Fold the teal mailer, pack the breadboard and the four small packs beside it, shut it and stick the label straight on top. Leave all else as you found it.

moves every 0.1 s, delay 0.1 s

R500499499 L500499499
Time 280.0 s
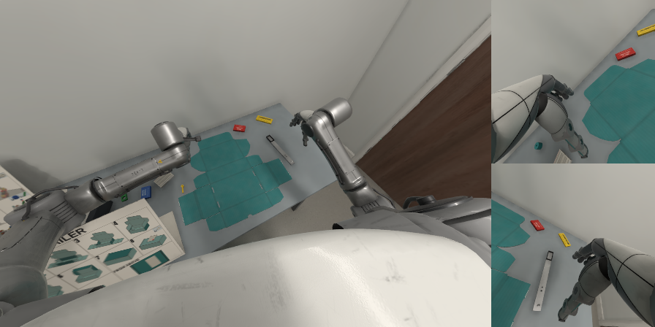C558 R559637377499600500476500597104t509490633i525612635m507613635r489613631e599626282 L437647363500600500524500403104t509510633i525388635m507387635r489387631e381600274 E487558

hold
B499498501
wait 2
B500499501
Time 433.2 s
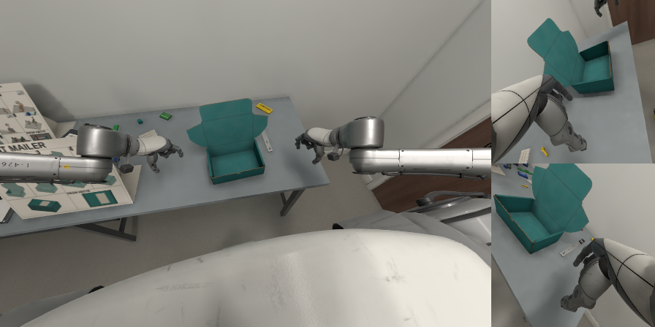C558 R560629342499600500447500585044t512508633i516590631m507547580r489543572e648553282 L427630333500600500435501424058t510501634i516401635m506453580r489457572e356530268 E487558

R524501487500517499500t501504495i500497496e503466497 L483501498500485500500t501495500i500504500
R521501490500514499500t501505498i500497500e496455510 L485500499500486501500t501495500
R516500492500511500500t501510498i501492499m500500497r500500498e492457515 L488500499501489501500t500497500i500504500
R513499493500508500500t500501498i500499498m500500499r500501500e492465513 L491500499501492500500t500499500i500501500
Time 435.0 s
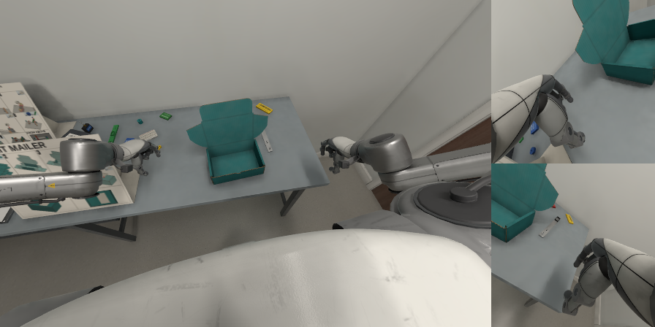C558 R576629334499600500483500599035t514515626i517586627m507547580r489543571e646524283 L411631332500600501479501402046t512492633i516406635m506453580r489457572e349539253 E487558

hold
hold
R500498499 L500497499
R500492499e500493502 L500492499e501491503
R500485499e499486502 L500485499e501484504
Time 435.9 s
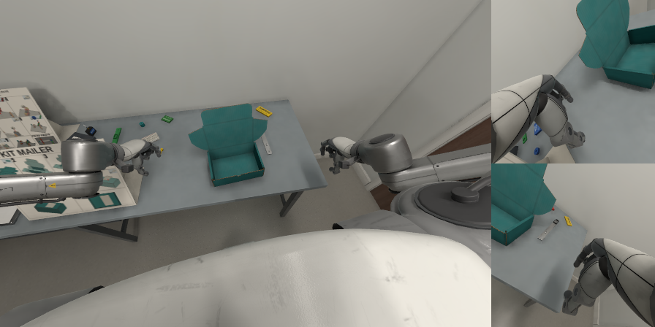C558 R576629334499600500483500599035t514515626i517586627m507547580r489543571e646524283 L412631333500600501479501402046t512492633i516406635m506453580r489457572e350538254 E487558

hold
hold
hold
B501498501
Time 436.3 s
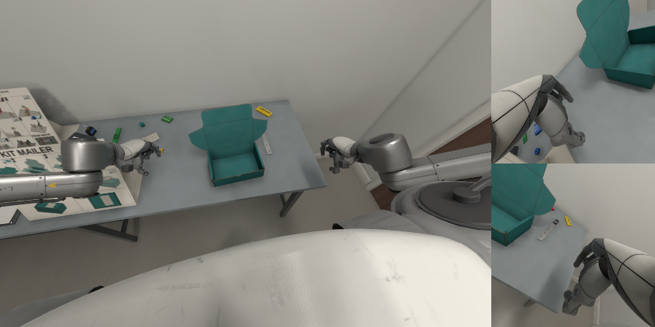C558 R576629334499600500483500599035t514515626i517586627m507547580r489543571e646524283 L412631332500600501479501402046t512492633i516406635m506453580r489457572e350538254 E487558

B505490507
B512479516
B519468525
L504500503 B525458532
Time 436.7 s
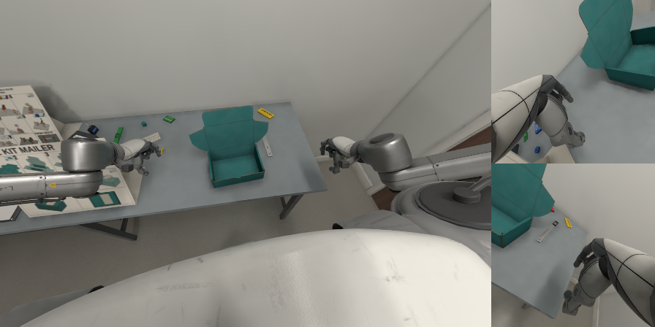C558 R577628335500600500483500599035t514515626i517586627m507547580r489543571e646524282 L412631333500600501479501402046t512492633i516406635m506453580r489457572e350538256 E487558

B530451537
B532447541
B533446543
B533447542
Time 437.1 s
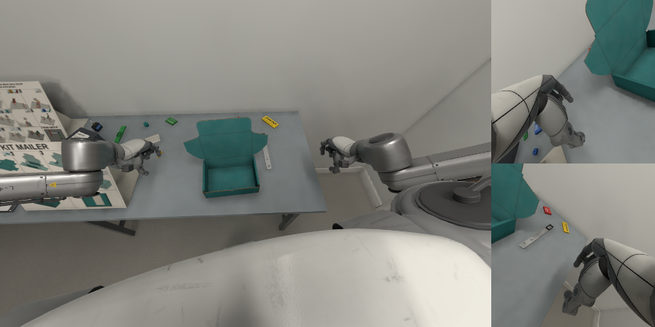C558 R576629334499600500483500599035t514515626i517586627m507547580r489543571e644524278 L411631333500600501479501402046t512492633i516406635m506453580r489457572e347538254 E487558

B530450539
B526457534
B520466527
L498499497500500500500 B514476518
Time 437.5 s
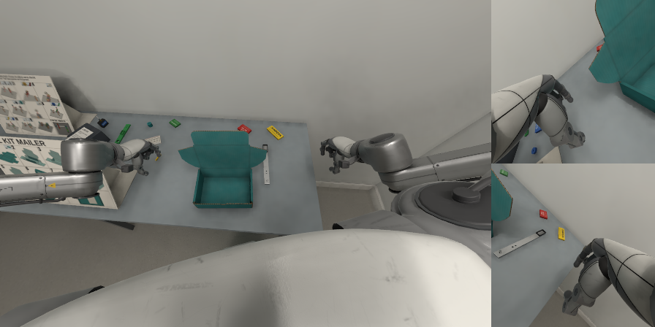C558 R576629334499600500483500599035t514515626i517586627m507547580r489543571e644524279 L411631332500600501479501402046t512492633i516406635m506453580r489457572e347538253 E487558

B507487509
hold
hold
hold
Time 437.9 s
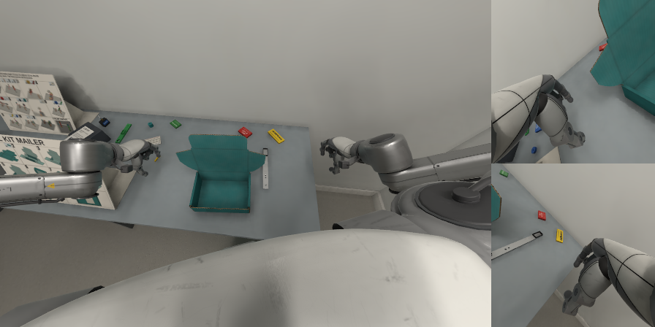C558 R576629333499600500483500599035t514515626i517586627m507547580r489543571e645524282 L411631332500600500479500402046t512492633i516406635m506453580r489457572e349538253 E487558

hold
hold
hold
hold
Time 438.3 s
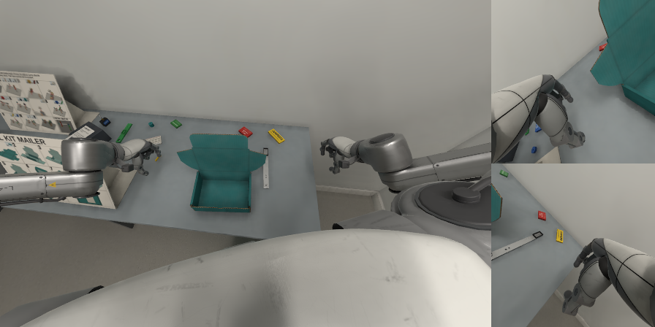C558 R576629334499600500483500599035t514515626i517586627m507547580r489543571e646524283 L412631333500600500479500402046t512492633i516406635m506453580r489457572e350538254 E487558

hold
hold
hold
R492506516500508500500 L489507519500494500500
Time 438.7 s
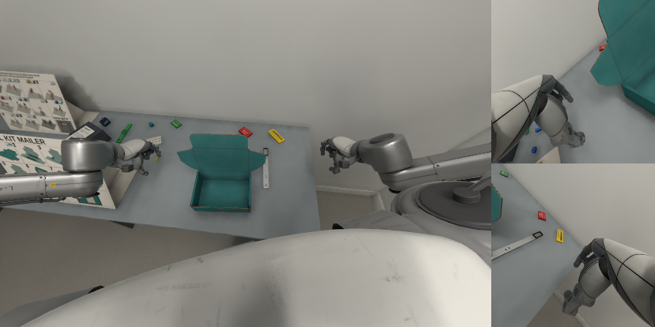C558 R576629334499600500483500599035t514515626i517586627m507547580r489543571e646524283 L412631333500600501479500402046t512492633i516406635m506453580r489457572e350538254 E487558

R483512533500516500500 L477514538500489500500
R478515543500520500500 L472518548500487500500m500500501
R478515543501521499500 L471518548501486500500e510516527
R479515540501521499500e471530552 L472517546502486500500e512515527
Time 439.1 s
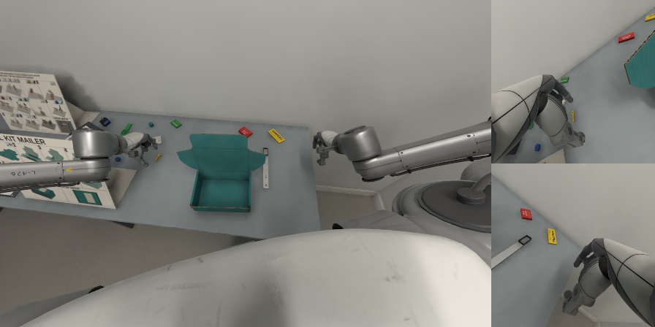C558 R569634348498600499505501600035t514515626i517586627m507547580r489543571e642534297 L402637348500600500494500400046t512492633i516406635m506453580r489457572e352542261 E487558

R479514538501520499500 L472515544502486500500
R479513539501520499500 L472514544502486501500
R479514540501521499500 L472517545501485501500
R479514541501521499500e459523540 L472518547501485501500
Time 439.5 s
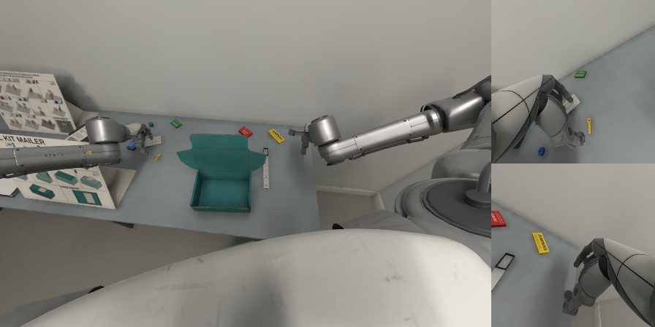C558 R561641365499600500534500594035t514515626i517586627m507547580r489543571e629545316 L390644367500600501514501401046t512492633i516406635m506453581r489457572e357548272 E487558

R479514541501521499500e457521537 L472518547502486501500
R479513541501520499500e456521533 L472517546502486501500
R479513540501520499500e457522528 L474516542501487501500
R480513540502520499500e452522527 L484509525501492501500
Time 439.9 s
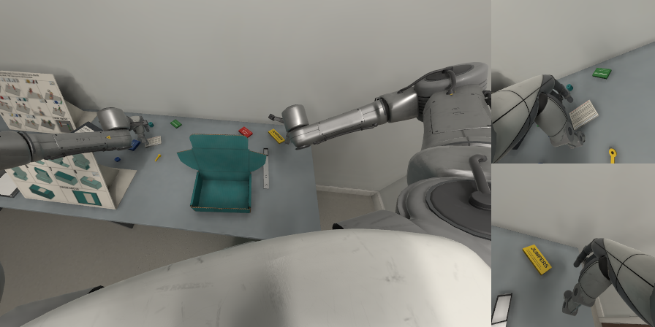C558 R552647382500600500560500580035t514515626i517586627m507547580r489543571e613554330 L379652387500600501534501406046t512492633i516406635m506453581r489457572e368557285 E487558

R480514540502521499500 L495502508
R479512540501521500500
R479511536501519500500 L500499498501499501500
R487506523501512499500
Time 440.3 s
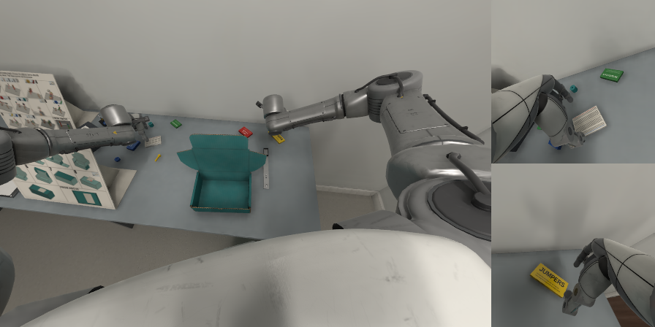C558 R544653399500600500581500558035t514515626i517586627m507547580r489543571e594563339 L376654391500600502539502408046t512492633i516406635m506453581r489457572e373560290 E487558

R495502508
hold
hold
hold
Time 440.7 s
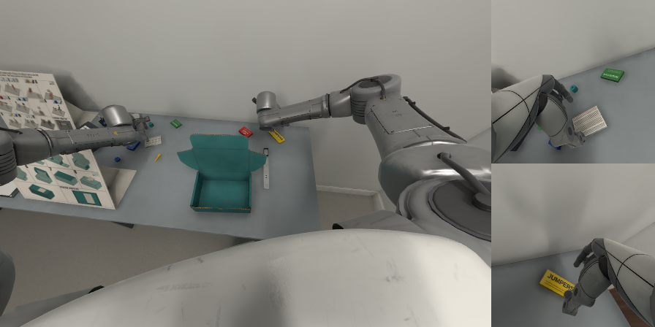C558 R541655403501600501585499552035t514515626i517586627m507547580r489543571e586567341 L376654391499600502539502408046t512492633i516406635m506453581r489457572e373560289 E487558

R500499500 L500499499
R500508501 L500505500499501503500
R501522501501499500500e490513499 L502516500497502510500
R502531501e488518498 L504524500496502512500
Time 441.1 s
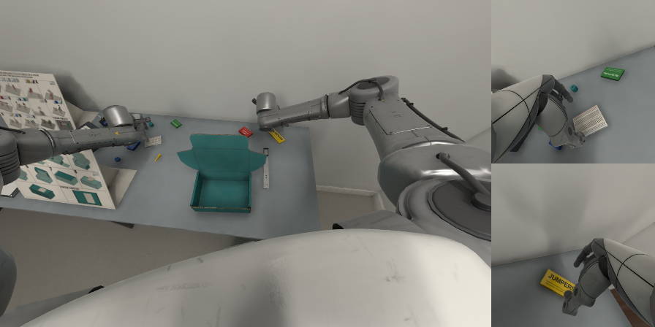C558 R541658404501600501585498553035t514515626i517586627m507547580r489543571e585568342 L376656392496600501538502408046t512492633i516406635m506453581r489457572e374561290 E487558

R502530501501499501500e487519498 L503527501498502508500
R501525500 L501525500
R499517499 L500521498
R500512498t501504497i500497497 L500515497t501497497i500503497
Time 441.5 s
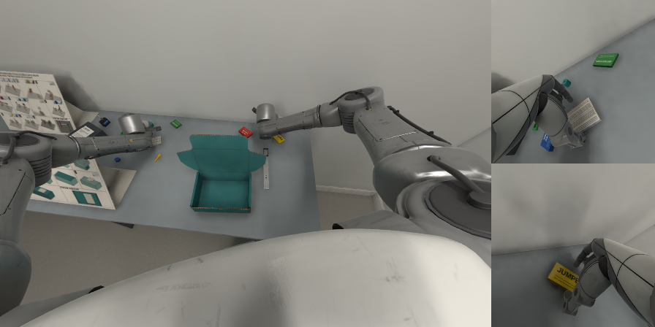C558 R541670404501600501584499553035t514515626i517586627m507547580r489543571e581575340 L376668392486599498536503407046t512492633i516406635m506453581r489457572e380569294 E487558

R500508498t501505496i500496496 L501509498t501496495i500505495
R501506499i500496497 L501508499t501495495i500505494
R501504500i500496499 L501508500t502494495i500504495
Ri500495500 L501507500t502494495i500504495
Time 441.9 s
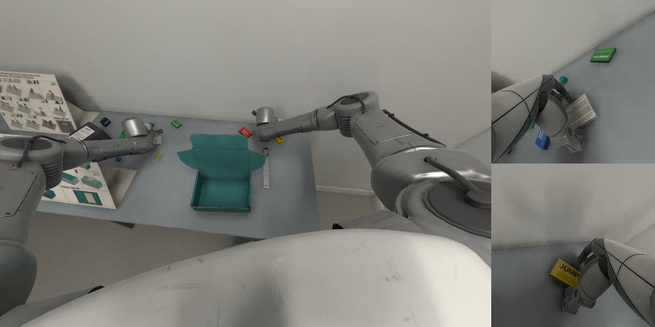C558 R541673405500600502584499554029t515519621i517581623m507547580r489543571e579578341 L376671393486599497536503407039t513488627i516412629m506453581r489457572e383573295 E487558

Rt500502501 Lt500496500i500502500m500500499
Rt501504501i501496501 Lt500494501i500506500m500500498r500500498
Rt501504501i501496501 Lt500488500i501511499m500500496r500500497
Rt501504500i501495500 Lt501484498i502515497r500500497
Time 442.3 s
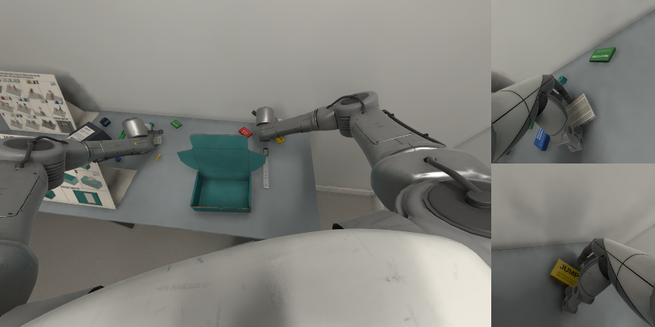C558 R541673405500600502584498554025t515521622i517577623m507547580r489543571e579578340 L376671393486599498536503407033t514484625i516416627m506453579r489457570e383574295 E487558

R500503499t500504500i500495500 Lt501484498i502513497m500500497r500500497
Rt500502500i500497499 Lt501484498m501500497r500500497
Rt500507499i501493498m500500497r500501498 Lt501485498i502513497m501500497r500500497
Rt501513498i502488496r500500497 Lt501485498i502513496m500500497r500500497
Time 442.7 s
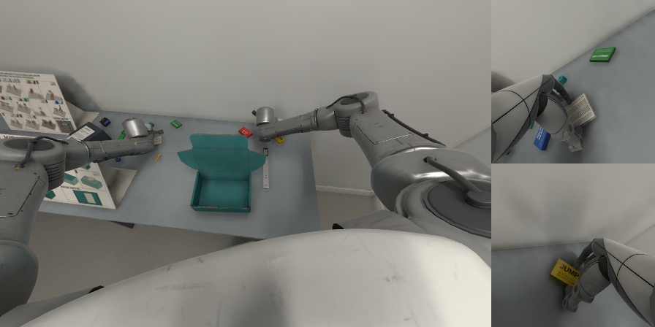C558 R541673405500600503584498554022t515522622i517575623m507547580r489543571e579578340 L376671393486599498536503407032t514483624i516417627m507453575r489457566e383574295 E487558

Rt501513498i502488496m500500496r500500497 Lt501485498m500500497r500499497
R500500499t501514498i502487496m500500497r500500497 L501501499t501484498m500500497r500499497
R501497499t501513498m500500497r500500497 L501497498t501484498m500500497e500497502
R501492499t500513498m500500497r500500497 L501492499t501485498m500499497r500499498
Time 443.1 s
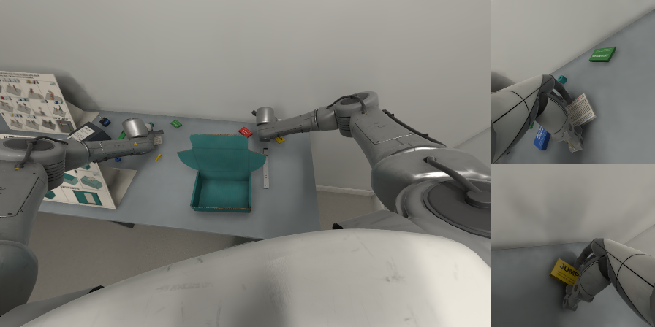C558 R541673405500600502584499554020t515524621i517574623m507547575r489543567e579578340 L376671392486599498536503407032t514483624i517418626m507453571r489456562e383574295 E487558

R501487498t500513498m500500497r500501497 L501487499t501485498
R500480498t500513497m500500497r500501497 L501480498t501485498r500499499
R500475498t500514497m500500497r500501497e503485504 L500475497t501485498r500498499
R500467499t500514497m500500497r500501498e505479505 L500467498t501485498
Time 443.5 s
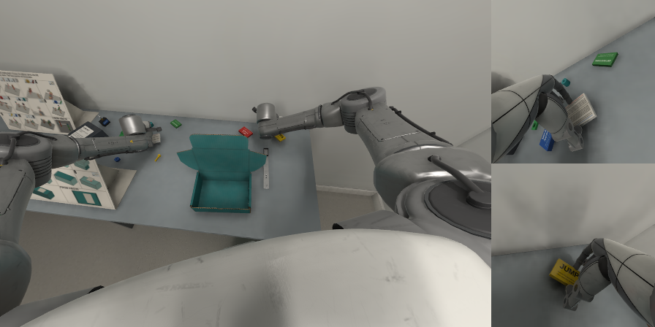C558 R542666404500600502584499554020t515524622i517574623m507547571r489544563e582575340 L376665392486599498536503407032t514482625i517417626m507452568r489454561e380569294 E487558

R500459499t500513497m500501498r500501498e508476505 L499459499t501485498
R501463499t500513497m500501498r500502499e506480504 L500464498t501485498
R501481499t500513497m500501499 L501481498t501485497
Rt500513497 L501494498t501485497
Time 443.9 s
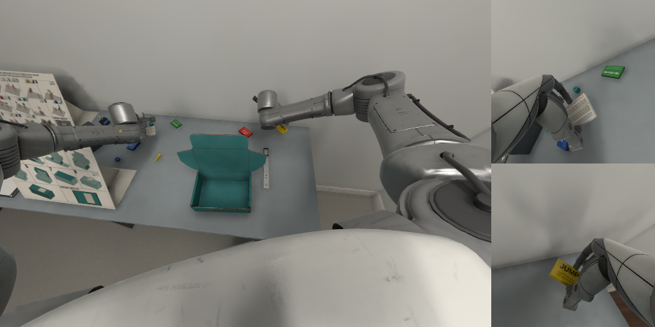C558 R542652404500600503584498554021t515524622i517574623m507548568r489546560e587565342 L376652392486599499536504407032t514482625i517417626m507452568r489453560e375559292 E487558

R500500499t500513497 Lt501485497
Rt500513497 Lt501485497
Rt500513497 L500499499t501485497
Rt500513497 Lt501485497
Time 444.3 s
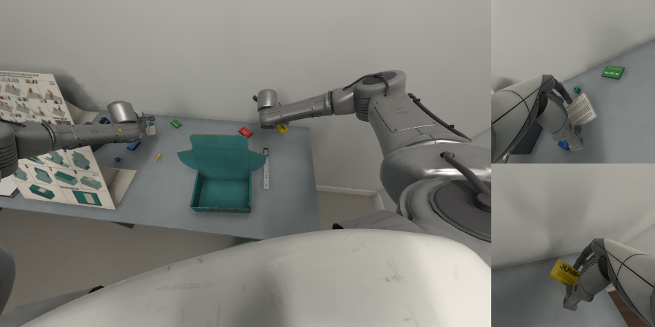C558 R542652404500600502584499554021t515524622i517574623m507548568r489547560e587565341 L376651392486599498536503407032t514482625i517417626m507452568r489453560e375557292 E487558

R501499500t500513497 Lt501485498
R501499500t500513497 Lt501485498
Rt500513497 Lt501485497
Rt500513497 Lt501485497
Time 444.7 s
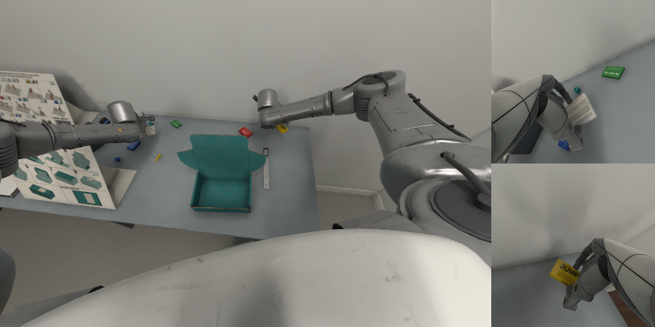C558 R542652404500600502584499554021t515524622i517574623m507548568r489547560e587565342 L376651392486599498536503407032t514482625i517417626m507452568r489453560e375557292 E487558

Rt500513497 Lt501485497
R501498497500498500500t500513497 L502498496500501500500t501485497
R500497489500491500500t500513497 L511497482500508500500t501485497
R500495480500484500500t500513497 L521496467500515500500t501485497e480491481
R500493474500481500500t500513497 L527495458500519500500t501485497e477490476
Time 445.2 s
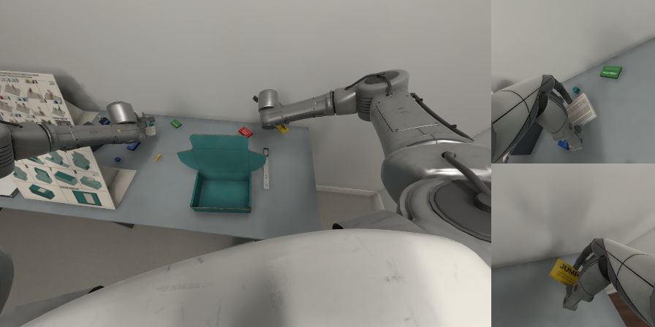C558 R542652402500600502581499558021t515524622i517574623m507548568r489547560e589564341 L378651389486599499532503405031t514482625i517417626m507452568r489453560e373556290 E487558

R501493473500481500500t500513497 L528495456500520500500t501485497e479492476
R500495474500480500500t500513497 L528497456499520499500t501486497e481493475
R500496475500480500500t500513497 L526499458499520499500t501486497e484493478
R500495476499480500500t500513497 L526498458499520499500t501486497
